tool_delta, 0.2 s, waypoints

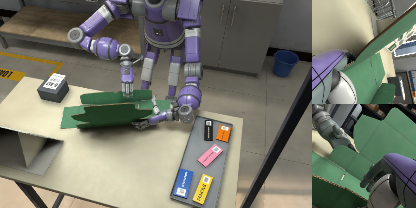R -151 1048 1026, 1 94 -34, 4 -34 -94, 39, tips 15 20 124, 21 74 125, 4 74 125, -12 75 121. L -88 1033 911, -72 -6 69, 63 -47 62, 96, tips 15 36 106, 21 -130 107, 4 -131 108, -13 -131 105. Base. Camera 1916, -1 74 67, 100 2 0

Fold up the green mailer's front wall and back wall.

R491497501506501497490t500505500i500495500m500495500r500496500 L500500500t500500500i500500500m500500500r500500500 B500500500
